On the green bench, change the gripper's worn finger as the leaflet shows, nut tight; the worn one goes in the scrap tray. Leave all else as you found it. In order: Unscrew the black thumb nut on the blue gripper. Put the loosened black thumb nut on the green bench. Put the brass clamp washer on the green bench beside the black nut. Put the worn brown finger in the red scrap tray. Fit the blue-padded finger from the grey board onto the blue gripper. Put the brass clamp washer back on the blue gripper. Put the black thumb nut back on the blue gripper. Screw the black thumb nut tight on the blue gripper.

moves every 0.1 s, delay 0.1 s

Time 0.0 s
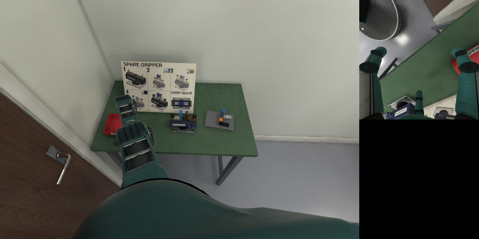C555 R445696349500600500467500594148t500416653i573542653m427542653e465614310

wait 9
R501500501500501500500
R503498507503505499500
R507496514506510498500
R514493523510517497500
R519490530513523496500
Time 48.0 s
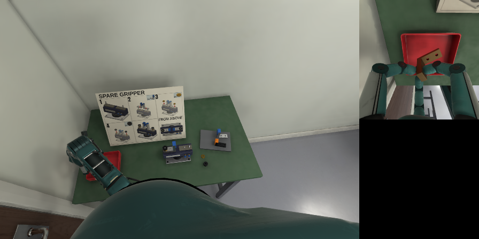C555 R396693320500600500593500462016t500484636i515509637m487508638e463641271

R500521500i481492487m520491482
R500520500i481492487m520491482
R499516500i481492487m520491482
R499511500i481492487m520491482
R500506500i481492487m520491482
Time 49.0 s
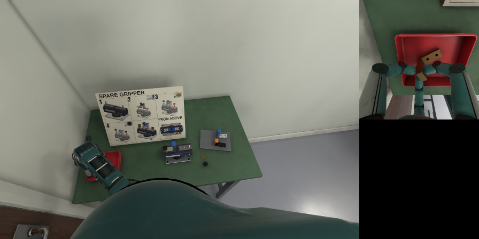C555 R395704320500600500593500462016t500484636i515509637m486508638e463641271

Rt500503498i494498497m506497496
Rt500499500i500500501m499500500
Rt500498500i501501500
Rt500498500i502501500m498501500
Rt500497500i502501499m497502500
Rt500495500i505503500m493504500
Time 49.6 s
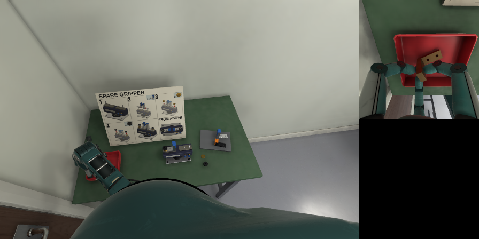C555 R396704320500600500593500462020t500481636i517510637m485508638e463641271

R500500500t500490500i509505499m490506499
Rt500490500m490506499
hold
Rm497502500
hold
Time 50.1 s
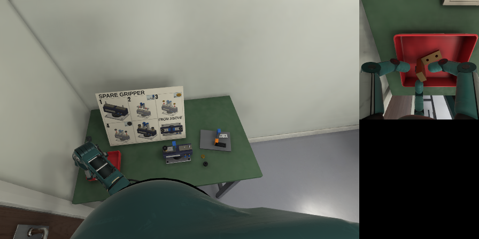C555 R396705320500600500593500462043t500470636i526515636m474515637e463641271

hold
R500498500
R500496500
R501493500
R501490500
R501488500
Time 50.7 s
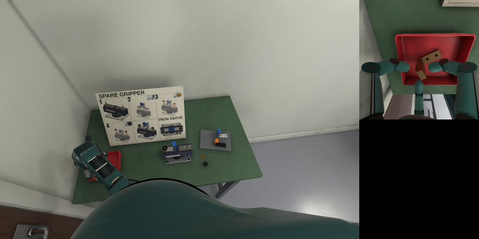C555 R396703320500600500593500462044t500469636i526515636m474515637e463641271

R501485500
R501477500
R504470501
R515466505
R527467508
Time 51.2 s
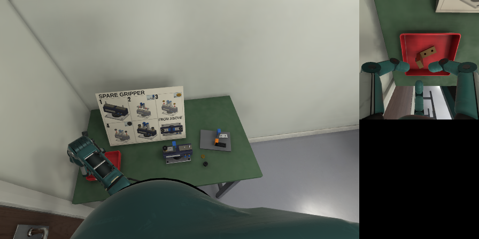C555 R397692320500600500593500462044t500469636i526515636m474515637e464641271

R537478510500503500500
R543490512500507499500
R548496514499507499500
R552497515499506499500
R553497514500506499500
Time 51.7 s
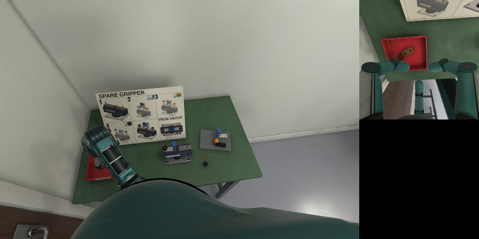C555 R417681326499600500589501455044t500469636i526515636m474515637e473645270

R552496513500505500500
R552496513500505500500
R552496513500505499500
R551497515500505499500
R551497517500506499500
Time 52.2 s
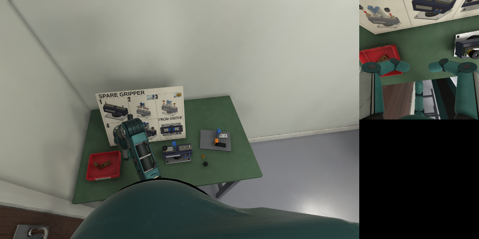C555 R446679334499600500584501446044t500469636i526515636m474515637e485648268

R551497516500506499500
R551496515500505499500
R551496515500505499500
R550497516499505499500
R550497516500505499500
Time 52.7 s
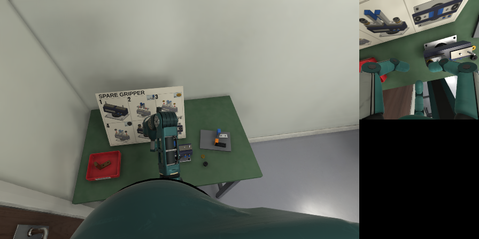C555 R475677342500600500578501438044t500469636i526515636m474515637e493647271

R551497514500506500500
R550497513500506500500
R550496513500505499500
R551496514500505499500
R552496514500505499500
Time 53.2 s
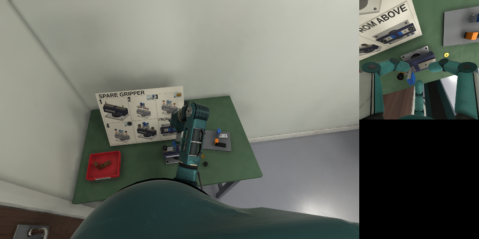C555 R503675350499600500572500430044t500469636i526515636m474515637e502644279

R552497515500506499500
R550497515500506500500
R547497514500507500500
R545498514500509499500
R544505514501508499500
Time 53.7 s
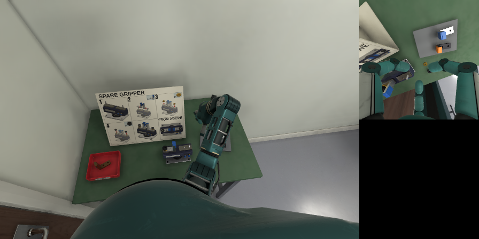C555 R531674359499600499563500422044t500469636i526515636m474515637e515637289

R542515513501505499500
R532527509500504499500
R520535506500504499500
R509532504
R502524501501501499500
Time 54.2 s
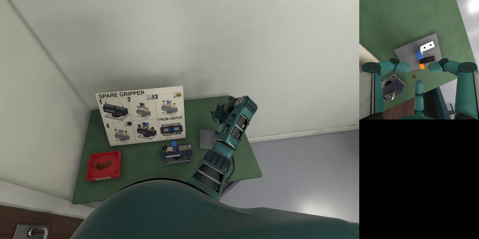C555 R550684365500600499554499416044t500469636i526515636m474515637e524629294

R499513500501501500500
R498505499
hold
hold
hold
